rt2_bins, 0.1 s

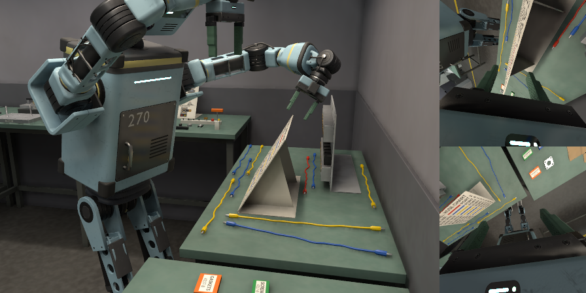R 428 -58 540, 0 0 -100, 0 -100 0, 110. L 446 396 312, -35 -43 -83, 81 31 -50, 60. Base. Camera 1009 -966 577, -53 80 -26, 83 55 -1

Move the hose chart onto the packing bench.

0 128 128 128 128 128 128 0 128 128 127 128 128 128 115 128 128 128
